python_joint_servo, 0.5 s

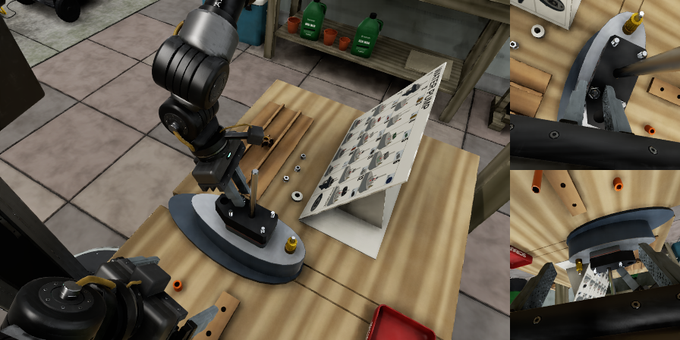R joints 60 22 -59 116 -81 -24 94, 466 -7 992, 17 56 -81, -96 29 0, 110. L joints 99 27 -124 129 -65 -38 8, 479 212 944, 44 0 -90, 1 -100 1, 22. Torso joints 802. Base. Camera 602 -128 1468, -18 61 -77, 94 34 5
right.servo_j([1.047, 0.380, -1.031, 2.031, -1.415, -0.426, 1.649])
right.gripper.move(0.110)
left.servo_j([1.720, 0.473, -2.164, 2.245, -1.126, -0.661, 0.142])
left.gripper.move(0.022)
torso.move(0.802)
base.move(0.000, 0.000, 0.000)

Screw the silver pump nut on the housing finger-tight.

right.servo_j([1.038, 0.381, -1.034, 2.027, -1.408, -0.433, 1.637])
left.servo_j([1.739, 0.303, -2.205, 2.189, -1.265, -0.562, 0.651])
torso.move(0.807)
